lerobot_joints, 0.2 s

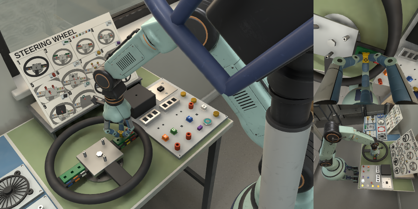R joints -11 26 100 -2 45 118, 480 95 81, 0 0 -100, -27 -96 0, 13, tips 0 -16 146, 13 7 145, -12 6 146. Torso joints 255. Base. Camera -84 494 823, 51 -53 -68, -75 -66 -5
{"j1.pos": -10.9, "j2.pos": 26.4, "j3.pos": 99.5, "j4.pos": -2.3, "j5.pos": 45.3, "j6.pos": 118.3, "grip.pos": 9, "thumb_x.pos": 0.0, "thumb_y.pos": -15.6, "thumb_z.pos": 145.7, "index_x.pos": 12.9, "index_y.pos": 6.9, "index_z.pos": 145.4, "middle_x.pos": -11.9, "middle_y.pos": 6.2, "middle_z.pos": 145.6, "t1.pos": 254.7, "forward.pos": 0.0, "left.pos": 0.0, "turn_left.pos": 0.0}

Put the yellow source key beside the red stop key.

{"j1.pos": -11.7, "j2.pos": 26.5, "j3.pos": 99.4, "j4.pos": -2.5, "j5.pos": 45.3, "j6.pos": 125.7, "grip.pos": 0, "thumb_x.pos": 0.0, "thumb_y.pos": -10.8, "thumb_z.pos": 143.7, "index_x.pos": 8.1, "index_y.pos": 2.0, "index_z.pos": 142.4, "middle_x.pos": -10.2, "middle_y.pos": 4.5, "middle_z.pos": 144.8, "t1.pos": 254.7, "forward.pos": 0.0, "left.pos": -0.1, "turn_left.pos": 0.0}
